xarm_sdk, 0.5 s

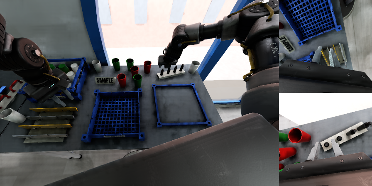R 633 -357 957, 48 -13 -87, -26 -96 0, 38. L 422 194 1087, 0 -1 -100, -65 76 0, 26. Base. Head -17 54. Camera 121 -22 1450, 56 -17 -81, -29 -96 0
right.set_servo_cartesian([632.7, -357.1, 956.6, -179.9, -30.0, -15.3])
right.set_gripper_position(293)
left.set_servo_cartesian([421.8, 194.2, 1087.4, -179.8, -0.3, -139.7])
left.set_gripper_position(198)
base.move(0.0, 0.0, 0.0)
head.move(-17.1, 54.4)

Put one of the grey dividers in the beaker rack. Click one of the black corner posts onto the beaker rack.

right.set_servo_cartesian([631.9, -356.8, 956.4, -179.8, -30.1, -15.3])
left.set_servo_cartesian([404.2, 322.7, 1002.8, -179.9, -0.1, -120.3])
